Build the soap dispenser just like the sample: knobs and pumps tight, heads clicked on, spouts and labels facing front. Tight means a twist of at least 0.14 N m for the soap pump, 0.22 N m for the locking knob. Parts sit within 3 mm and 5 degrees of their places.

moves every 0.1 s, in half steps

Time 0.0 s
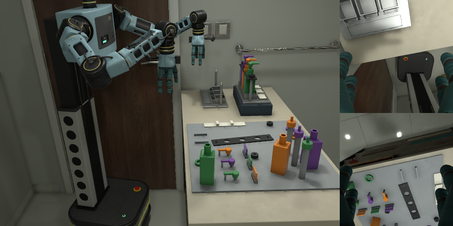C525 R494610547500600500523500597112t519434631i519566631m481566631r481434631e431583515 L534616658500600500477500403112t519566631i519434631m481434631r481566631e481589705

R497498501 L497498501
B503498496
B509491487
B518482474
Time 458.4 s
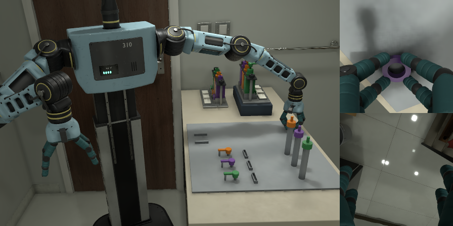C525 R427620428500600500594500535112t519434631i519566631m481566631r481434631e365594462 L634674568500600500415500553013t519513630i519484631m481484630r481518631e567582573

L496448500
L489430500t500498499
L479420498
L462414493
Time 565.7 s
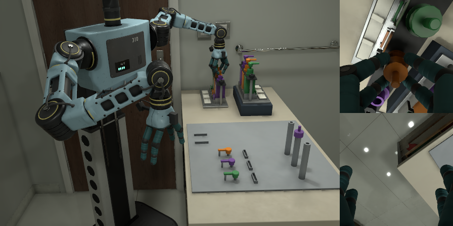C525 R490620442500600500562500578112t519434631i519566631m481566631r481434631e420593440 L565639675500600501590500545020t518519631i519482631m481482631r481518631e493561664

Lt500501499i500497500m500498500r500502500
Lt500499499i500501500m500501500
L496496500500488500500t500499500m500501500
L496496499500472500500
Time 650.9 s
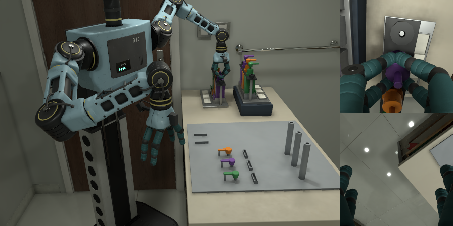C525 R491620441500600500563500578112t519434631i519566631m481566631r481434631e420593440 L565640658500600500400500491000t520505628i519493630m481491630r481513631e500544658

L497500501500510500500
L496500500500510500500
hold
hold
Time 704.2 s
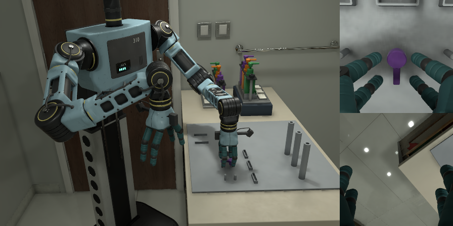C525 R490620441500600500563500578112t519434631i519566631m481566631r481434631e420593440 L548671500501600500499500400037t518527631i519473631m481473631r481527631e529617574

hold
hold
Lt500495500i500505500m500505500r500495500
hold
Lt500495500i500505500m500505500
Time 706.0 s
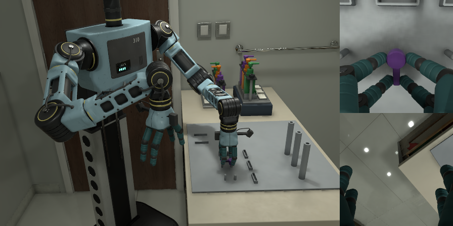C525 R490620441500600500563500578112t519434631i519566631m481566631r481434631e420594440 L548671500501600500499500400021t518518631i519481631m481490631r481511631e529617574

L499480502t500479491i500531485m500529482r500471482
L499464502m500529482
L500452506
L503442519
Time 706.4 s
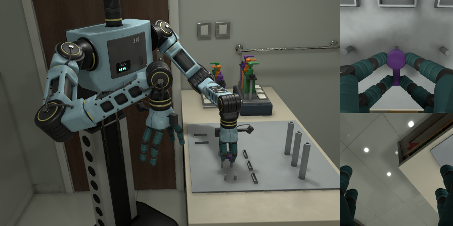C525 R490620441500600500563500578112t519434631i519566631m481566631r481434631e420593440 L548666500501600500499500400019t519517630i519482631m481490631r481510630e530617574

L507440535e522488526
L518442559e527490545
L527446579
L533448595
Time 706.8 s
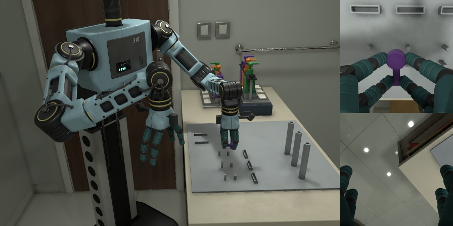C525 R490620441500600500563500578112t519434631i519566631m481566631r481434631e420593440 L550658506501600499499499400019t519517630i519482631m481490631r481510630e533616581

L538446605
L540444611
L540442611
L539444612
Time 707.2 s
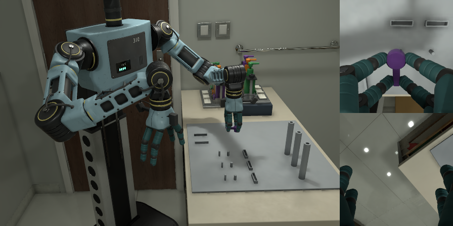C525 R490620441500600500563500578112t519434631i519566631m481566631r481434631e420593440 L558647525501600499499499400019t519517630i519482631m481490631r481510630e537614596

L534446615e514470589
L528448619e511462597
L522452623e512444610
L515460624e501436617
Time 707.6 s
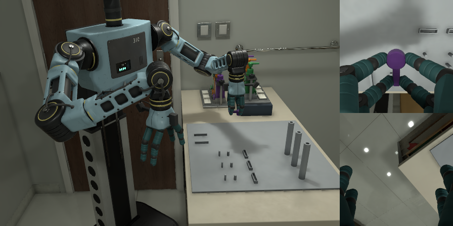C525 R491620441500600500563500578112t519434631i519566631m481566631r481434631e420594440 L563639544501600499499499400019t519517630i519482631m481490631r481510630e539608613

L510466627
L505470629
L502472630
L499472627e451424607
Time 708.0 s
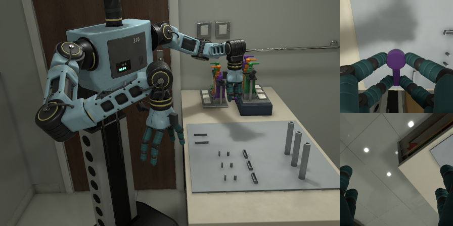C525 R491620441500600500563500578112t519434631i519566631m481566631r481434631e420593440 L565633566501600499499499400019t519517630i519482631m481490631r481510630e535595635

L498472624e434468584
L497476626t500481492m500529481e419512563
L497478628e414520554
L497480632e415506550
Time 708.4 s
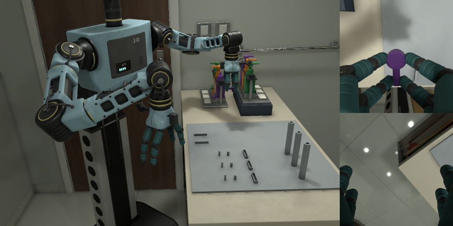C525 R491620441500600500563500578112t519434631i519566631m481566631r481434631e420594440 L565629586501600498498498400019t519517630i519482630m481491631r481510630e522594648

L497480632e421492548
L497480632e424490541
L497480632e429500528
L495480631e432510518
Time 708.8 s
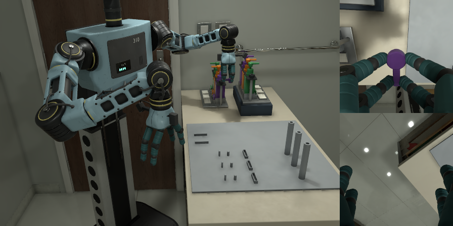C525 R491620441500600500563500578112t519434631i519566631m481566631r481434631e420594440 L565626608501600498498498400019t519517630i519482630m481491631r481510630e508594655

L491484632
L489490631
L486494632
L483496629
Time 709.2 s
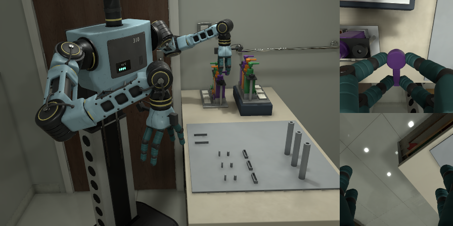C525 R491620441500600500563500578112t519434631i519566631m481566631r481434631e420594440 L564624630501600499498499400019t519517630i519482630m481491630r481510630e497597656

L481498624
L480500610e463494507
L481502596e469490507
L484506578
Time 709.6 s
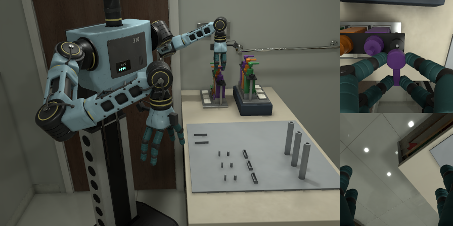C525 R491620441500600500563500578112t519434631i519566631m481566631r481434631e420594440 L561624649501600499498499400019t519517630i519482630m481491630r481510630e490597657

L490508563
L494512547
L496514533
hold
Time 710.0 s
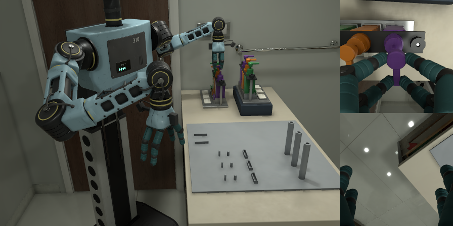C525 R491620441500600500563500578112t519434631i519566631m481566631r481434631e420594440 L560626658501600499499499400019t519517630i519482630m481491630r481510630e488597657

L497506507
hold
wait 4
L496498499
L494496498
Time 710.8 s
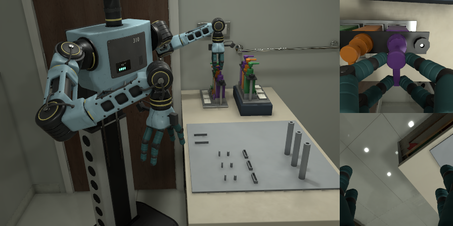C525 R491620441500600500563500578112t519434631i519566631m481566631r481434631e420594440 L560627659501600500499500400019t519517630i519482630m481491630r481510630e488597657

hold
L496498499
hold
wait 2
L498500499500502500500
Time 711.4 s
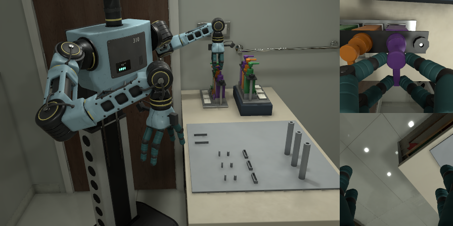C525 R491620441500600500563500578112t519434631i519566631m481566631r481434631e420594440 L560626658501600500499500400019t519517630i519482630m481491630r481510630e487597657

L498502499
L498504499500504500500i499529486m499529481r499472483
L498504499
L498506499
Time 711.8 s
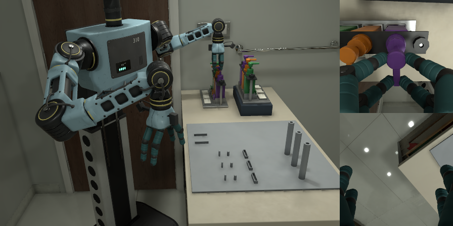C525 R491620441500600500563500578112t519434631i519566631m481566631r481434631e420594440 L560627658501600500497500400019t519517630i519482630m481491630r481510630e487597657

L498506499
L497506501
L497506501
L497506501
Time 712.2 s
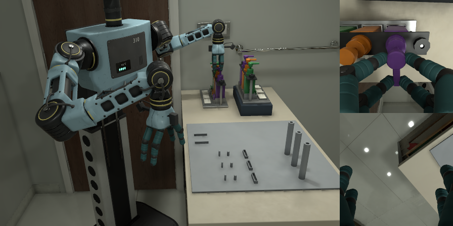C525 R491620441500600500563500578112t519434631i519566631m481566631r481434631e420594440 L560628658500600500497500400019t519517630i519482630m481491630r481510630e487597657

L496506499
L496506499
L496506499
Li499529486m499529481r499472483
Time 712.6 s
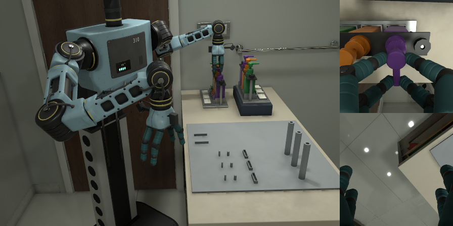C525 R491620441500600500563500578112t519434631i519566631m481566631r481434631e420594440 L560629658501600500497500400019t519517630i519482630m481491630r481510630e487598657

L497498501i499529486m499529481r499472483
Li499529485m499529480r499472482
hold
Li499529486m499529481r499472483
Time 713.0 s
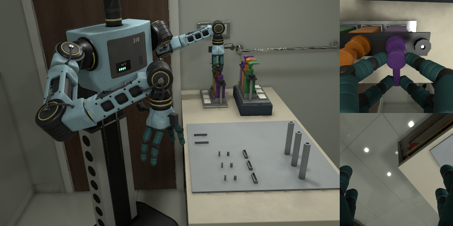C525 R491620441500600500563500578112t519434631i519566631m481566631r481434631e420594440 L560629658501600500497500400019t519517630i519482630m481491630r481510630e487598657

L496498499i499529486m499529481r499471483
Li499529486m499529481r499471483
Li499529486m499529481r499471483
Li499529485m499529481r499471482
Li499529486m499529481r499471482
L498500499i499529486m499529481r499471482
L496502499i499529486m499529481r499471482
L496504500i499529486m499529481r499471482
L496504500i499529486m499529481r499471482
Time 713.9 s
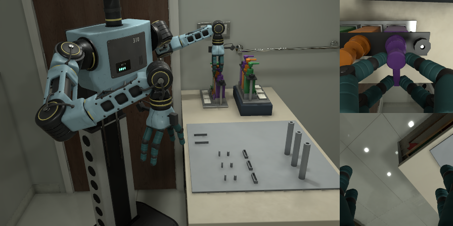C525 R491620441500600500563500578112t519434631i519566631m481566631r481434631e420594440 L560630658501600500497500400019t519517630i519482630m481491630r481510630e487598657

L497506501i499529486m499529481r499471482
Li499529486m499529481r499471482
L497508501i499529486m499529481r499471482
Li499529485m499529480r499471482
